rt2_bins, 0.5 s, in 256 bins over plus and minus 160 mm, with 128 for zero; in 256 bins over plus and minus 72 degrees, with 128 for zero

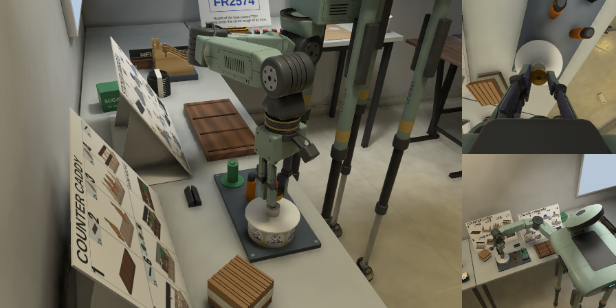R 488 505 126, 0 0 -100, -93 -37 0, 30. Base. Camera 748 1069 612, -23 -80 -55, -96 27 2

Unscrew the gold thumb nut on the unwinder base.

0 128 128 128 128 128 234 214 128 128 128
